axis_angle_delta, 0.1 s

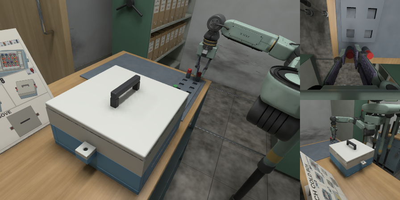R 502 -396 861, 0 0 -100, 100 3 0, 21. Base. Camera 382 494 1260, 31 -75 -58, -87 -47 13

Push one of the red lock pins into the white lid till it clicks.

position: 0.0 0.0 1.5; gripper: 1.3
